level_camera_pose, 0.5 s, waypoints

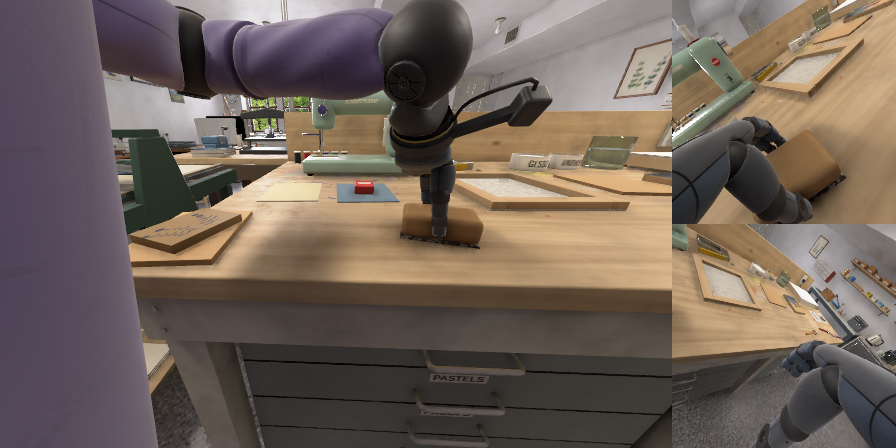R 271 -54 4, 0 100 0, 85 0 53, 83, tips 17 -11 104, 26 92 107, 7 92 107. L 143 119 298, 17 98 -5, -30 0 -95, 62, tips 17 -3 106, 26 -81 106, 7 -81 106. Camera 145, 0 40 92, 100 0 0
R568486251500600500585500553083t500500500i500500500m500500500 L536530324517598495470500405062t500500500i500500500m500500500

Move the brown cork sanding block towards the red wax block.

L534515323517598495470500405083t500514498i500489500m500489500
